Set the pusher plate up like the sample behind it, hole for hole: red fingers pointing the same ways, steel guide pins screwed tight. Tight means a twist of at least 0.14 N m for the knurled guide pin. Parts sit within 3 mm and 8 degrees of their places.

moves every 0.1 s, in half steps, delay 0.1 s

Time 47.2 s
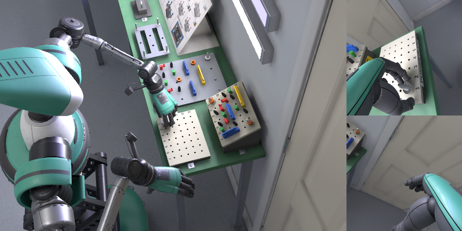C558 R479835389500600500599500514096t515488623i521606624m504606625r487607622l472604602e422811309 L469913498500600501435499576034t515478624i524429625m507429626r490460566l479461560e382847554

L500498500501392498500
L503496502501388498500
L503500500501386498500
L503504500503384500500
L503504500503386500500
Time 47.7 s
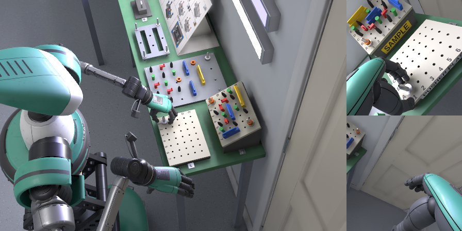C558 R479835389500600500599500514096t515488623i521606624m504606625r487607622l472604602e422811309 L469913498501600499400501493034t515478624i524429625m507429626r490460566l479461560e368868536

L501504498503386500500
L502502497503386500500
L501498496503404500500
L501498496502444501500
hold
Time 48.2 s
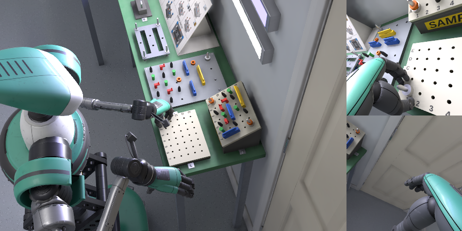C558 R479835389500600500599500514096t515488623i521606624m504606625r487607622l472604602e422811309 L469914497501600501448501415034t515478624i524429625m507429626r490460566l479461560e377887505

L500500500502496501500
hold
hold
L500498500500504500500t500496500i499505500m500505500
L500498500500506500500
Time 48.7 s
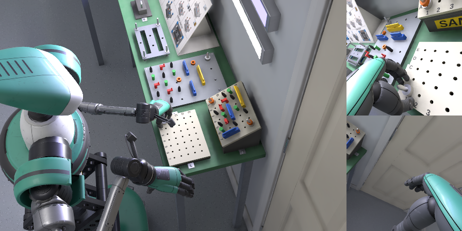C558 R479835389500600500599500514096t515488623i521606624m504606625r487607622l472604602e422811309 L469914497501600502456502410034t515478624i524429625m507429626r490460566l479461560e379887502

L499500502500506500500t500496500i500505500m500506500
Lt500496500i500505500m500506500
Li500505500m500506500
L500498500t500497500i500505500m500506500
Lt500496500i500506500m500501499
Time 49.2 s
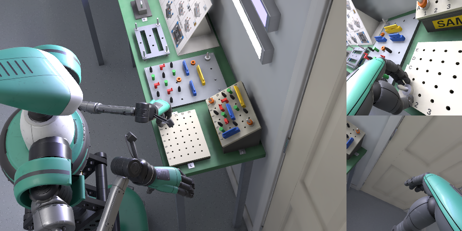C558 R479835389500600500599500514096t515488623i521606624m504606625r487607622l472604602e422811309 L469914497501600502453502412021t515472624i524436626m507437626r490460566l479461560e378887503

L500500500500508500500t500495499i500503499m499504498
L500500500500546500500t501484495i499507497m499509496r500500497l500500498e473486552
L499500502500588500500t503475491i498511495m499514494
L497500500500614500500t502479493i498510496m500511495l501500497e445440629
L499500502500620500500t501477492i498511497m500512495r500500497l501499497
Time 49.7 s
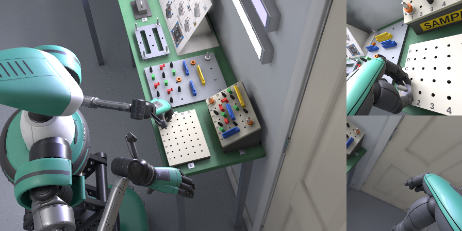C558 R479835389500600500599500514096t515488623i521606624m504606625r487607622l472604602e422811309 L469914497500600502429502430016t516470624i524439625m506439625r490460564l479461558e373884512

L499500502498620499500t501475490i497512495m500513494
L497500500498614499500t501474489i497513495r500500497l500500498
L499498502498588499500r500500497l500500498
L499498502497562500500t500475490i498514495m499514493l500500498
L499498502497546500500t498475490r499499497l500499498
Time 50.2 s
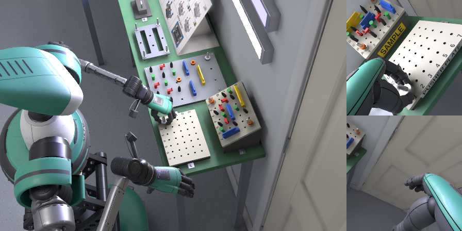C558 R479835389500600500599500514096t515488623i521606624m504606625r487607622l472604602e422811309 L469914498501600501402501519015t519469623i523438625m506439625r491460560l479461555e370862543

L497498500498544499500
L497498500500544500500
L498498499500544500500t495476490m500513494r500499498l500499498
L498498499499542502500
L497498500499542502500t492476490i498516494r500499499
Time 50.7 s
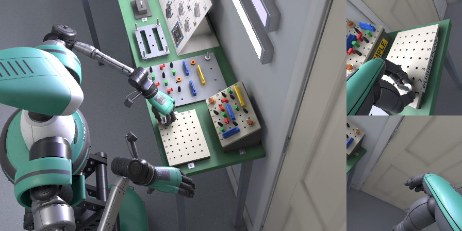C558 R479835389500600500599500514096t515488623i521606624m504606625r487607622l472604602e422811309 L469914498502600501416501555014t521468623i524437625m506440625r490459557l478459552e376851551

L496498499499532502500
L497498498500524500500t490476490m500512494r500498500
L496498499500518500500
L497498500500500500500
Lt488476490m500511495
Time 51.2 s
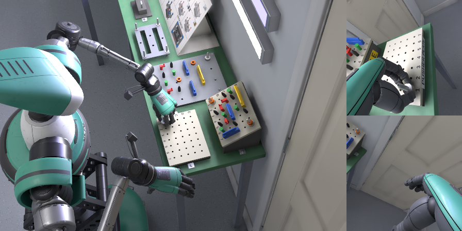C558 R479835389500600500599500514096t515488623i521606624m504606625r487607622l472604602e422811309 L469914498502600500432501574014t522468623i525438625m505441625r490457556l478459551e379850552

hold
hold
hold
Lt491477491i497515495
L500500500500504500500t494489497i498507498m501505498
Lt501500500i500499500m500499500
